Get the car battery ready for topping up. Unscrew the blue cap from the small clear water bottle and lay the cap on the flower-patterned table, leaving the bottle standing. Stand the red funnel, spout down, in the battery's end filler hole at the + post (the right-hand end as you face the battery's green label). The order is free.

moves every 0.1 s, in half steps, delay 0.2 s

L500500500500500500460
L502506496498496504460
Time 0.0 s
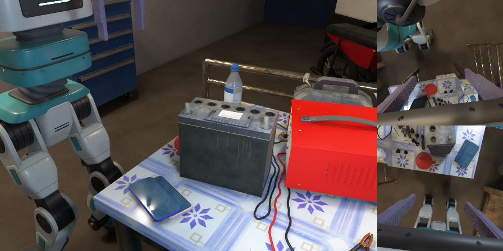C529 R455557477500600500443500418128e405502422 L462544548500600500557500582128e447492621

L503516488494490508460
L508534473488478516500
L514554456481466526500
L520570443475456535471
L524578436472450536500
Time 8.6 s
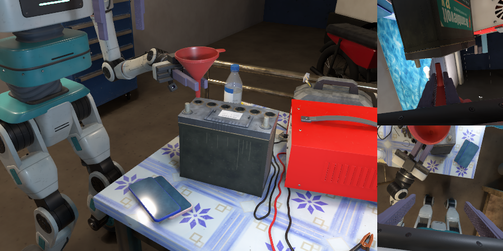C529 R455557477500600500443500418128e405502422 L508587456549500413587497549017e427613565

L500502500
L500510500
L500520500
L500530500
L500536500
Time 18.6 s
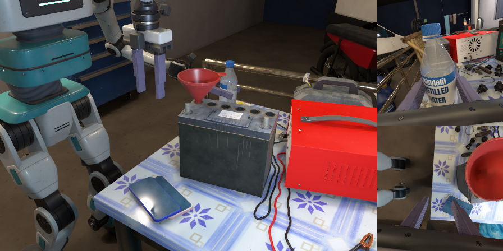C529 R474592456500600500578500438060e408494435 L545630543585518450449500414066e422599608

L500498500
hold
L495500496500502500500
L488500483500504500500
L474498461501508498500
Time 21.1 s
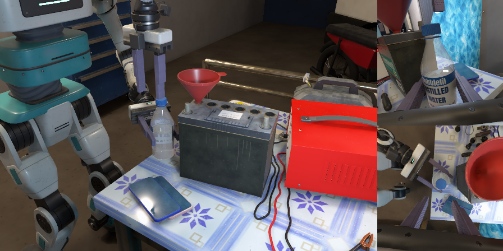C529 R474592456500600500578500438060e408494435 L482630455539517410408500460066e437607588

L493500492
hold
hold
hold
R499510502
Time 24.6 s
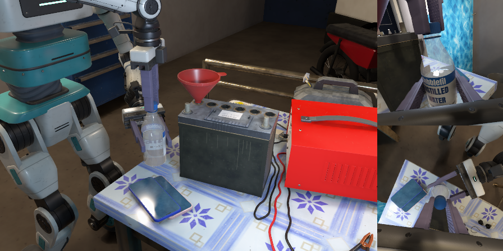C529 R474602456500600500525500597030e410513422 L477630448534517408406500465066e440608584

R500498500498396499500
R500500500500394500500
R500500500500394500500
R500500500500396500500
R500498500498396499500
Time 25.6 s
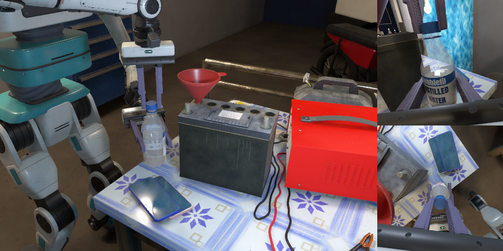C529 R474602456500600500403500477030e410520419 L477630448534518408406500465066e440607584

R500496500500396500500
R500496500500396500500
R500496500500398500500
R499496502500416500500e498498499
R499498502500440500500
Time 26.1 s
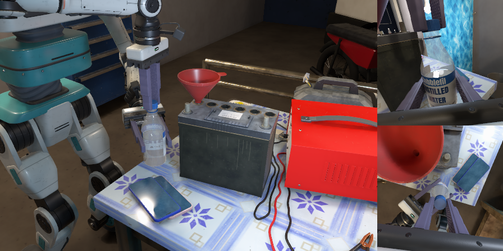C529 R474601456500600500456500410030e410524418 L477630448534518408406500465066e440607584

R500498500500468500500
hold
hold
hold
R499496502
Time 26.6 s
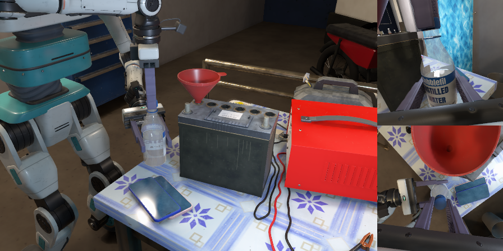C529 R474601456500600500512500401030e410524418 L477630448534518408406500465066e440607584

R499490502 L499498502
R500478500 L505498509500498500500
R499472502499502497500 L515500520500494500500
R497478507498512490500 L527500537498492499500e472502522
R496492514499522484500 L538500555498490499500e467498533
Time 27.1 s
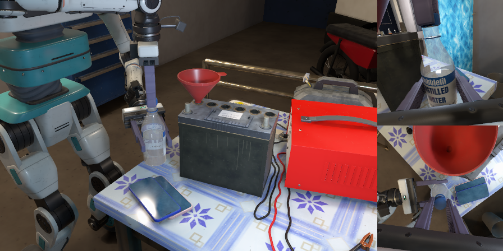C529 R474599456500600500512500401030e410523418 L477630449535518408406500465066e440607584

R501518516501520485500 L552498573500484500500
R509542519502514490500 L560498584500482500500
R512558521501508494500 L566500591500482500500
R513560519500506496500 L566498591500480500500
R514560518500506496500 L566498591500480500500
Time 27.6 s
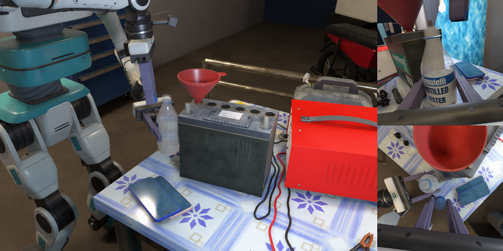C529 R474600460510599499497499400030e408522415 L489630465545518412411500454066e433606594

R514560518500506496500 L566500591500480500500
R514558518501504494500 L565498592499480497500
R513558519501504494500 L563498592499480497500
R514558518500506496500 L563500592500480500500
R514560518500506496500 L566500591500480500500
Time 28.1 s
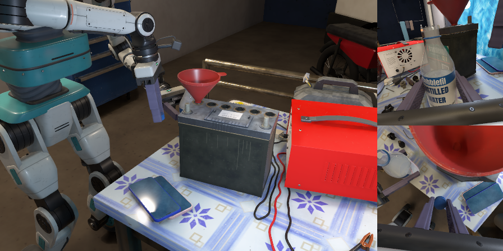C529 R478617465514599498492499400030e413531419 L507630490560517422420500440066e425602603

R516558518500504496500 L565500592500480500500
R517556519500504496500 L565498592500480500500
R525554518 L565498592500482500500
R528552515501502498500 L565498592500482500500
R530546516501502498500 L563498592500480500500
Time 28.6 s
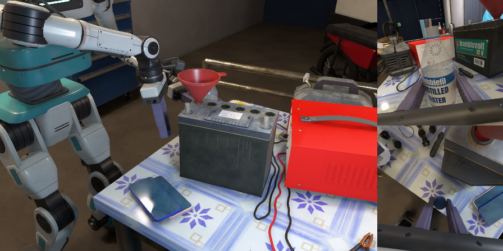C529 R482633470518598497487500401030e417540426 L524630515573517433432500426066e420600607

R529538514 L562498589500478500500
R525530512 L563498574500478500500
R519524507 L561500553500476500500
R511520505 L550502526501476498500
R505516503 L534508503500480500500
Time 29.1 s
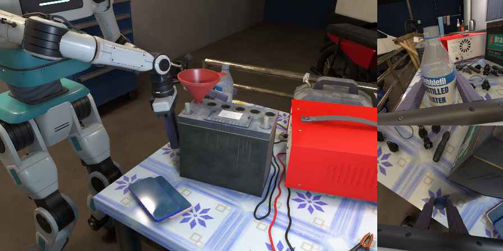C529 R490644474518598498486500401030e420550436 L542630539583518447447500415066e421600608

R502514501 L518512495500488500500
R500510500 L506514496
R500504500 L498510499
hold
hold
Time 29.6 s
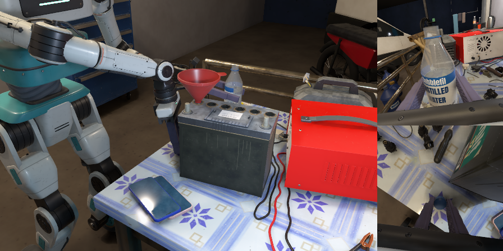C529 R492649474518598497486500401030e421553439 L550633542590517460459500409066e423604600

hold
R500500500500500500522 L500500500500500500540
L500500500500500500540
L500500500500500500540
L500500500500500500540
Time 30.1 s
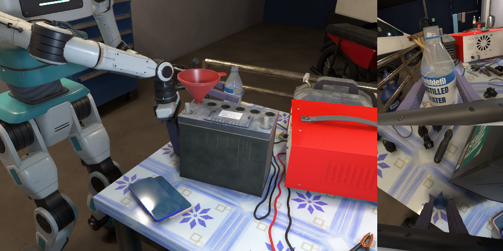C529 R492649474518598497486500401030e421553439 L550633541590517460459500409066e423605599

L500502500500500500531
hold
hold
L500500500
R498496499 L495498502
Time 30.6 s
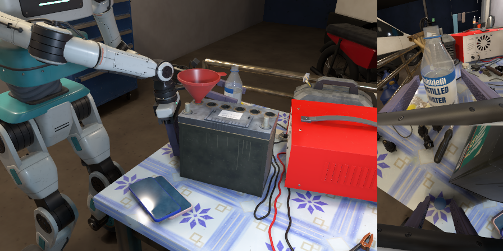C529 R492649474518598497486500401052e421553439 L550633541590517460459500409110e423605599

R497488501 L487496505
R493470501 L470494512
R484452501 L450492523
R470442499 L433488530
R454436498500500500500 L422484534
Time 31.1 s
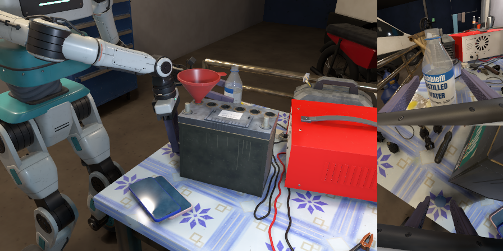C529 R491645475519598497486500401052e421551437 L545632543590517460459500409110e420604601

R448438498 L422484534
R450444499 L430484531
R461458499 L446488525
R474474499e491474487 L466492517
R487486500 L481498507
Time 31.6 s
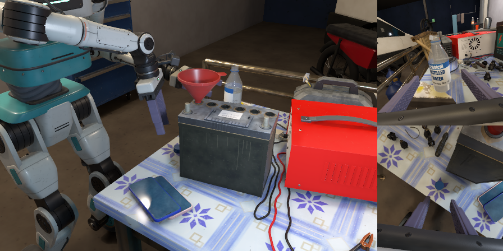C529 R479628474520598497486500401052e417538426 L526628552590518460459500409110e399598605

L494498504
hold
hold
hold
hold
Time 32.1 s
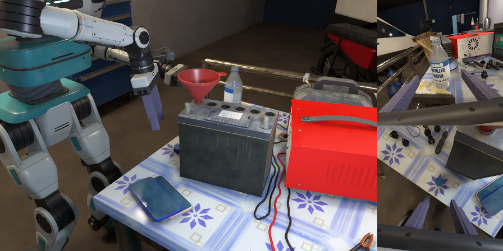C529 R476626474519598497486500401052e415534424 L522627554590517460459500409110e392597605

hold
hold
hold
hold
hold
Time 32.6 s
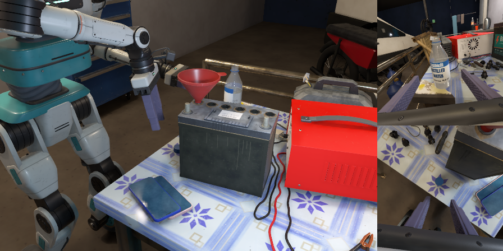C529 R476626474519598497486500401052e416535424 L522627554590517460459500409110e392597604

hold
hold
hold
hold
hold
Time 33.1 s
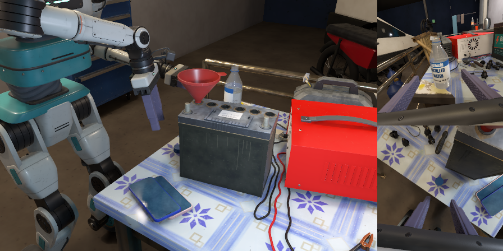C529 R476626474519598497486500401052e416535424 L522627554590517460459500409110e392597604

done
